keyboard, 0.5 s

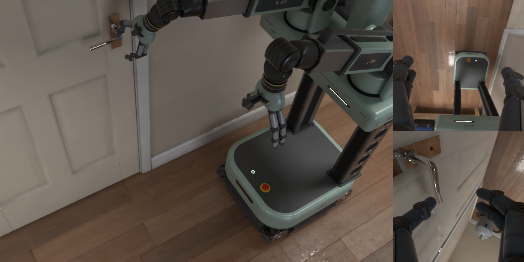R -159 1034 1096, -56 81 18, 52 52 -68, 60, tips 0 -43 146, 12 35 147, -12 35 147. L 238 939 733, -1 100 0, -52 0 85, 126, tips 0 75 145, 12 -74 147, -12 -74 147. Camera 2091, 6 80 59, 100 -7 0

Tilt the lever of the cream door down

R> a20 f12 w29 i8 q6 j18 x13 thumb 0 7 0 index 0 -1 0 middle 0 -1 0 L> d72 f24 s14
